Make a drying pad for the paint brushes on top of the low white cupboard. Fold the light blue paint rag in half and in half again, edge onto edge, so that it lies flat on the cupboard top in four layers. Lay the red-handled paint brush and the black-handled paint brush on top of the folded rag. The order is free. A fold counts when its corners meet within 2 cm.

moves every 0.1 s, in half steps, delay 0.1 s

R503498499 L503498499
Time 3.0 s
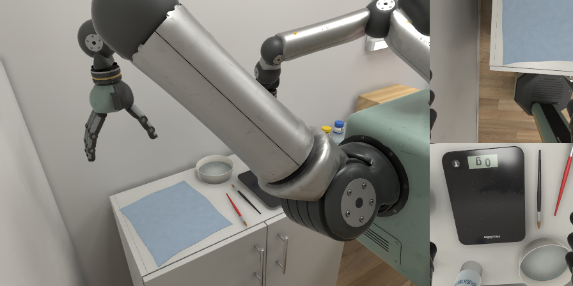C529 R535626479500600500413500451126t500425645i523574647m500574647r477574647e607533467 L441585412500600499588501548126t500576645i523426647m500426647r477426647e479509347

R503504499 L504502498
R503516499e496520500 L504514498e500518507
R504532498e498536499 L503530499e500536507
R504544498e497548501 L503544499e499546506
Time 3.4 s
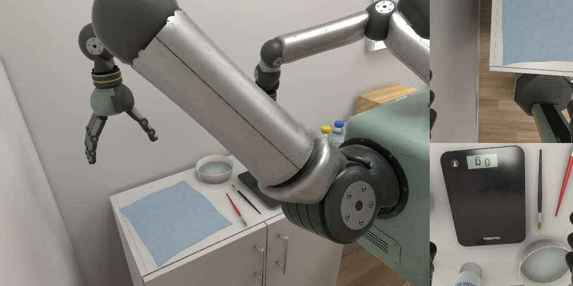C529 R535629479500600500413500452126t500425645i523574647m500574647r477574647e607534467 L441588412500600499588500548126t500576645i523426647m500426647r477426647e478511346

R502548501e496548502 L504548500e495546504
R503546499e496546502 L503546499e495544504
R504538498e497542501 L503538499e499540506
R504536498e498540499 L504536498e500540507
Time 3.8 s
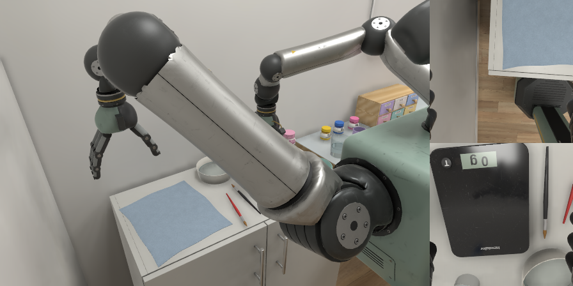C529 R535639479500600500413500452126t500425645i523574647m500574647r477574647e607544468 L441598412500600499588500548126t500576645i523426647m500426647r477426647e478520346

R503538499e497542498 L504536498e501540505
R503536499e497542498 L503534499e500540507
R503528499e498538496 L503528499e504538509
R503514499e498522496 Le505524510
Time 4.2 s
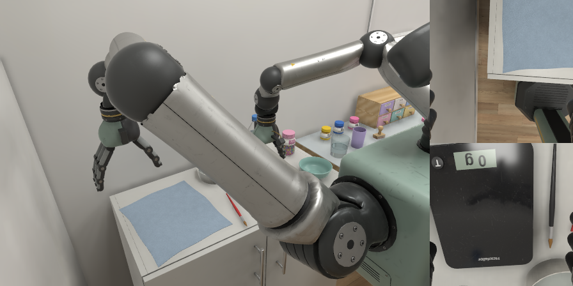C529 R535647479500600500413500452126t500425645i523574647m500574647r477574647e607553467 L441607412500600499588500548126t500576645i523426647m500426647r477426647e478529346

L504500498
hold
hold
R503500499
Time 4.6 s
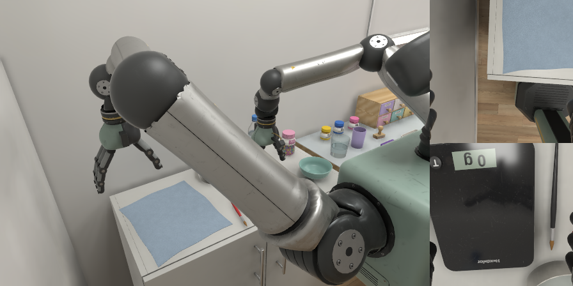C529 R535648479500600500413500452126t500425645i523574647m500574647r477574647e607555467 L441607412500600499588500548126t500576645i523426647m500426647r477426647e479532347

hold
Li500497499r500497499
Li500488494r500488494
Li500482490r500482490
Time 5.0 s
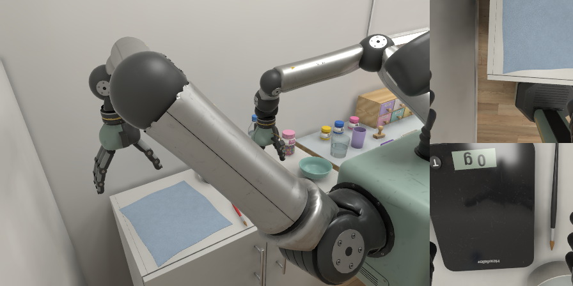C529 R535648479500600500413500452126t500425645i523574647m500574647r477574647e607555467 L441608412500600499588500548126t500576645i523424646m500426647r477424646e479532347

Li500481489r500481489
Li500486491r500486491
Li500490492r500490492
Li500492494r500492494
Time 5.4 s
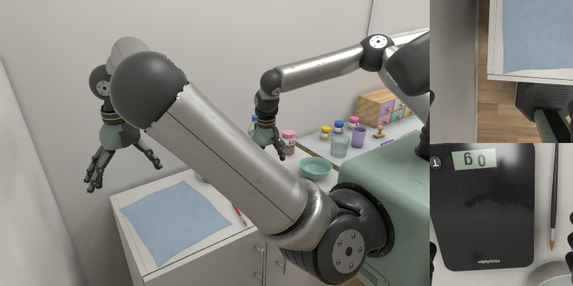C529 R535648479500600500413500452126t500425645i523574647m500574647r477574647e607555467 L441608412500600499588500548126t500576645i523404635m500426647r477404635e479532347

hold
hold
Ri500504499r500504499
Ri500512494r500512494
Ri500518490r500518490
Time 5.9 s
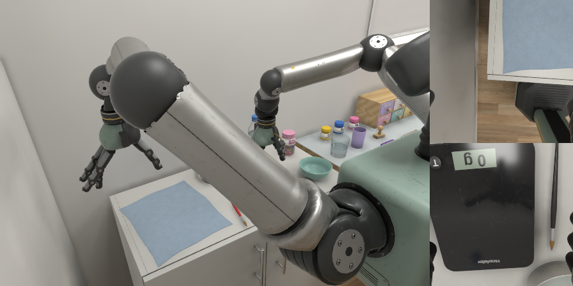C529 R535648479500600500413500452126t500425645i523575646m500574647r477575646e607555467 L441608412500600499588500548126t500576645i523397629m500426647r477397629e479532347

Ri500517490r500517490
Ri500514491r500514491
Ri500511492r500511492
Ri500509493r500509493
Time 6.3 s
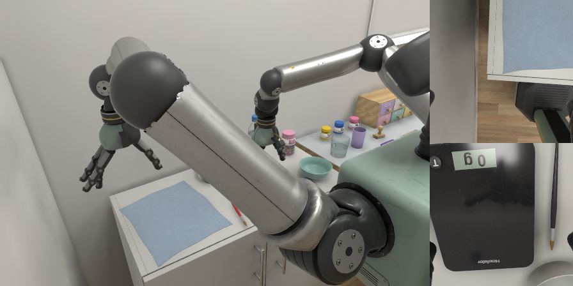C529 R535648479500600500413500452126t500424645i523594636m500574647r477594636e607555467 L441608412500600499588500548126t500576645i523398629m500426647r477398629e479532347

hold
Rt500501500m500499500 Lt500499500m500501500
R503496499499504502500t500505500m500496500 L507506497507496500500t500496500m500505500e494504482
R503494499497510501500t500508500m500492500 L509516493515492498500t500492500m500508500
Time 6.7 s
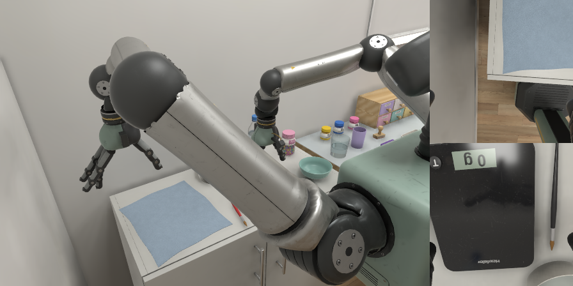C529 R535648479500600500413500452126t500425645i523602629m500573647r477602629e607555467 L441608412500600499588500548126t500575645i523398629m500426647r477398629e479532347

R503492499497516501500t500510500m500490500 L513526487523488497500t500490500m500510500e471532424
R503492499497520501500t500511500m500490500 L514532485528484496500t500489500m500510500
R503492502496522502500t500509500m500490500 L516534484531484495500t500491500m500510500
R502492501495524501500t500507499m500490499 L517536487532484494500t500493500m500511500
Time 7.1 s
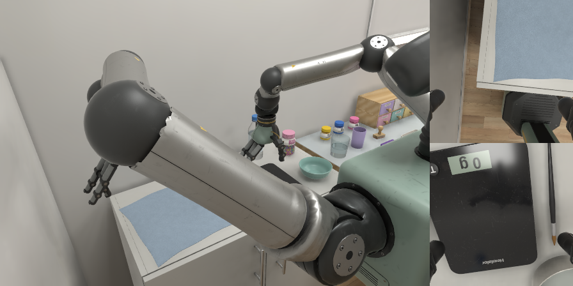C529 R535647479500600498408499462109t500435645i523602629m500562647r477602629e608556468 L443613410502599514583491555110t500565645i523398629m500438647r477398629e473539330

R503492502495524501500t500506499m500489499 L517536487532482494500t500494500m500511500
R503492502496522500500t500506500m500489500e501498498 L515536486529482494500t500494499m500511500
R503492502497516501500t500507500m500489500e499492495 L514528488524488496500t500493499m500511500
R502494501499510502500t500508500m500489500e498494496 L511518493515492498500t500493499m500511500
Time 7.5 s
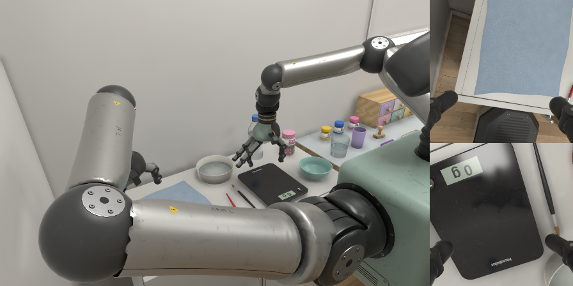C529 R535646479498600495402497478089t500443645i523602629m500550646r477602629e609557469 L446622408503593537575473561089t500557646i523398630m500450647r477398629e465560309

R503496502499508502500t500509500m500488500 L509512496510494499500t500492500m500512500
R503496502497508501500t500509500m500488500 L507510492508494498500t500491500m500512500e492554481
R503496499497508501500t500509500m500488500 L503510488508494498500t500491500m500512500e497550482
R502496497500506500500t500509500m500495500 L507512492510494499500t500491500m500505500e499546486
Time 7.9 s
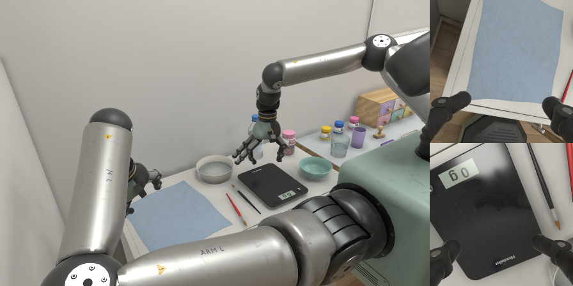C529 R535645480497600493401496486067t500451645i523602629m500536647r477602629e610556468 L447625407502588547571466561068t500549645i523398630m500464647r477398630e462577303

R503496499500508500500t500508500m500495500 L513514501512494500500t500491500m500505500e512512472
R503494502497512501500t500509500 L514518499514492499500t500491500e534466455
R506494501497516501500t500510500 L514524492518488497500t500490500e547458442
R504492500497518501500t500501500m500498500 L515526495520482494500t500499500m500503500
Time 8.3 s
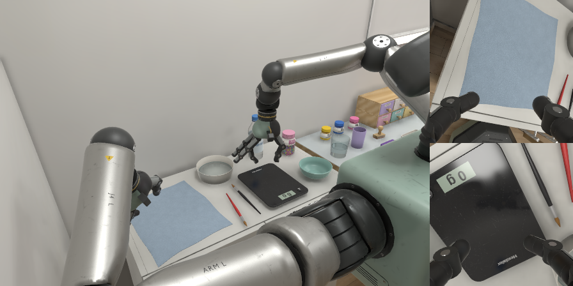C529 R535644480497600492400496493051t500460645i523602629m500529647r477602629e610556469 L449629407500584555568460562051t500539645i523398630m500471647r477398630e465578296

R503492499496520502500t500504499i500498501m500492498r500498501 L517530503520476491500t500496499i500501501m500508498r500501501
R502492501495522501500i500500499m500500501r500500499 L520530514513470489500t500498500i500500499m500500499r500500499
R502492504495522501500t500505500i500501499m500502501r500501499 L520524526504468489500t500495500m500498500
R502490504496522502500t500505500m500504501e503496499 L518518536494468487500t500495500
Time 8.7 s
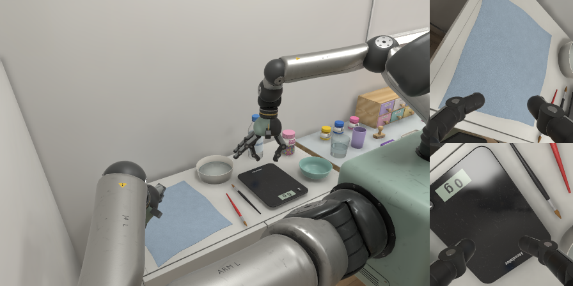C529 R535643480494599490400495508041t500465645i523601630m500524646r477601630e612557470 L452635408495576564553448566041t500535645i523398630m500476646r477398630e472575289

R503490502497522501500t500504499i500500501m500494498r500500501e504486493 L516510540487470487500i500498498m500505499r500498498
R503492499496518500500t500502500i500500501m500501500r500500501e503488495 L513504533487474490500t500492498i500499500m500513496r500499500
R503494499497514501500t500501500m500501500 L510500522491482492500t500499500i500498498m500499500r500498498
R504494500499510502500 L509500517492486493500i500496496r500496496
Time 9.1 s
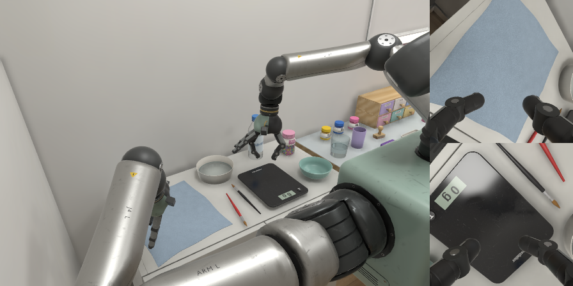C529 R535641481492599488403495523036t500470644i523603629m500524646r477603629e614555470 L455638416488581557533449579034t500530645i523401633m500478645r477401633e461588302

R505496499497508501500e501506503 L508502514494488494500t500502501e478542557
R503496499497510501500i500502498m500501500r500502498e497504501 L507500516493490496500m500496501e481516551
R503496499499510502500i500502498r500502498e497502501 L508498519493490496500e483498551
R503494499499508502500e500500500 L509500520493488496500e486488547
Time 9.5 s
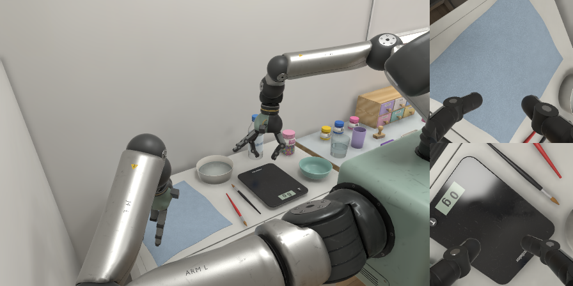C529 R535640481491599487405495531039t500470645i523601631m500527647r477601631e615556470 L456639420487584552523451584039t500529645i523398629m500473646r477398629e455597313

R503494499497508501500e499506502 L509500517493488496500e489478542
R504496500497510501500 L507498516493488496500e492474537
R504496500497510501500 L507498516493488496500e493472538
R502494501497514501500 L511502525491484492500e493462554
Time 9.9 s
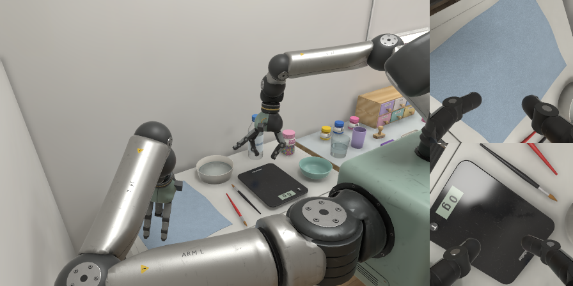C529 R535640481490599486407495538040t500470645i523601631m500528647r477601631e616556471 L457640424486588546513455589039t500530645i523398629m500473646r477398629e453593322

R502494501497518501500 L512504535486478489500e493450573
R503492502497520501500 L512502542484472488500e498442585
R505490503496522502500 L512502542484470488500e504444586
R504488500496524502500 L515504542484472488500e510446588
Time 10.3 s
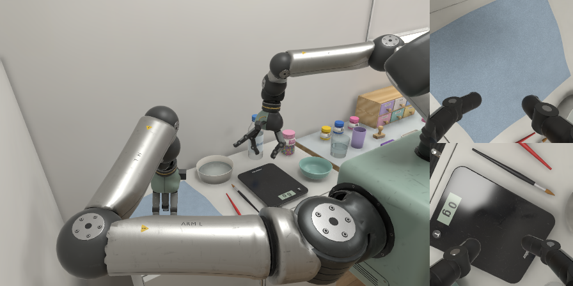C529 R535638482488598486413496549040t500470645i523601631m500528647r477601631e617557472 L458641431486592535495464593039t500530645i523398629m500473646r477398629e452582336

R503490499495524501500 L515504542482472487500e515452588
R503492499496522500500 L513504540482472487500e520458587
R502492501496522500500 L512506542484472488500e526460585
R503492502495522501500 L512504542484472488500e529466583
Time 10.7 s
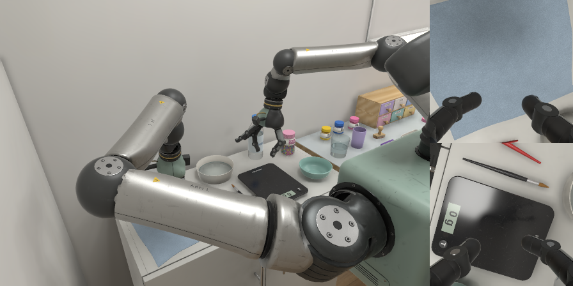C529 R535636482484598485423497564040t500470645i523601631m500528647r477601631e620558473 L461642440489597520472478593039t500530645i523398629m500473646r477398629e455572354

R504490500496522502500 L513504540484472488500e534470583
R504492500496520502500 L514504539486474489500e535476577
R503492499497518501500 L512502535487478490500e536478568
R503492499497514501500 L508502526491482492500e533482557
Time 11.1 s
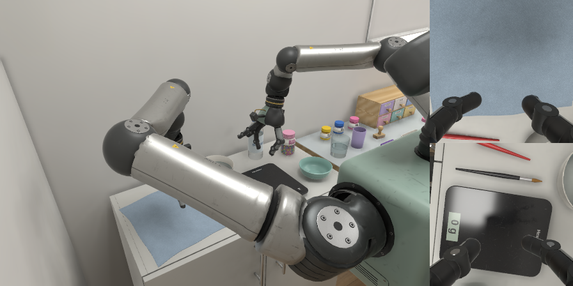C529 R535635483481597485435499576040t500470645i523601631m500528647r477601631e623559475 L463643448495600506451492587039t500530645i523398629m500473646r477398629e462565371

R503494499497512501500 L506502518492486493500e527490544
L505500510495492497500
hold
hold
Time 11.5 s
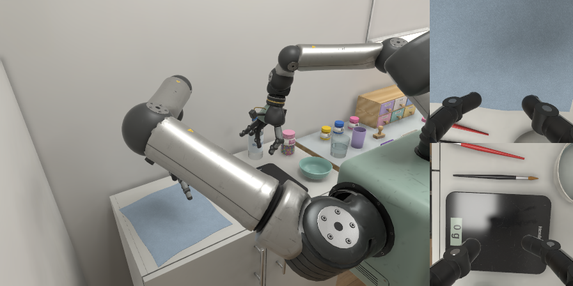C529 R535634483479597485441500581040t500470645i523601631m500528647r477601631e624560475 L464644453500600500442500581039t500530645i523398629m500473646r477398629e468562380

hold
hold
hold
R504496498 L504498498
L504496498
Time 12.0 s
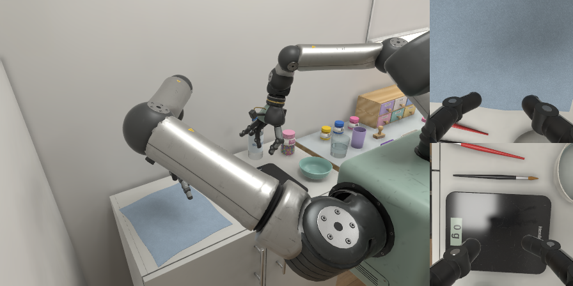C529 R535634483479597485441500581040t500470645i523601631m500528647r477601631e624560475 L464644453500600500442500581039t500530645i523398629m500473646r477398629e468562380

hold
hold
hold
L513514506e507500511
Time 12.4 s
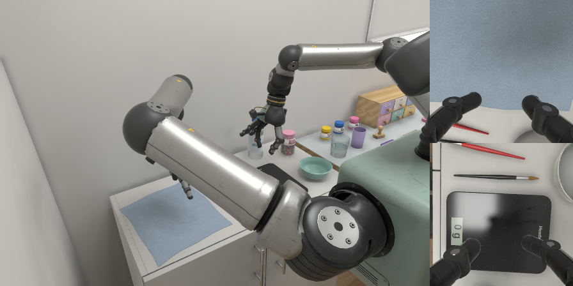C529 R536634483479597485441500581040t500470645i523601631m500528647r477601631e624560475 L464644453500600500442500581039t500530645i523398629m500473646r477398629e468562380

L525528513e513498522
L533540520500498500500e515504530
L538550525e515516537
L538556525
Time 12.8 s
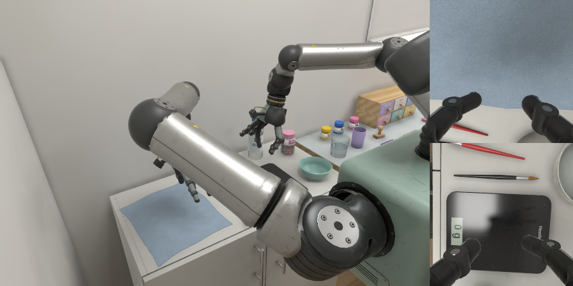C529 R536634483479597485441500581040t500470645i523601631m500528647r477601631e624560475 L469651456500600499441500581039t500530645i523398629m500473646r477398629e470561384

L537554524501500498500
L529556518
L518556509500500500500
L508550502
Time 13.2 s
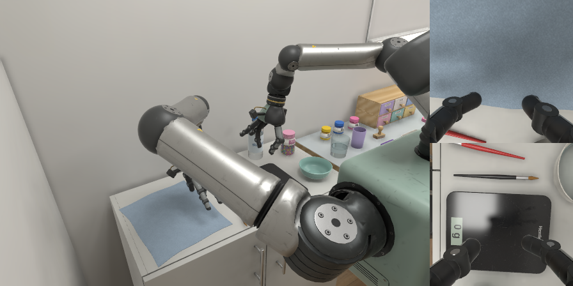C529 R536634483479597485441500581040t500470645i523601631m500528647r477601631e624560475 L476664461501600499441501581039t500530645i523398629m500473646r477398629e471568390

L503538499
L501528498
L502518497
L501512498
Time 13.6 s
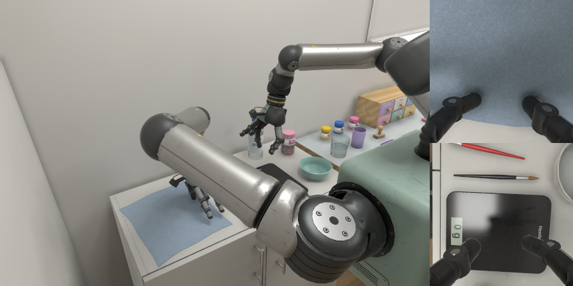C529 R536634483479597485441500581040t500470645i523601631m500528647r477601631e624560475 L476672462500600499441501581039t500529645i523398629m500473646r477398629e471573392

L501512498
L501514498
hold
Lm500500501
L502512497
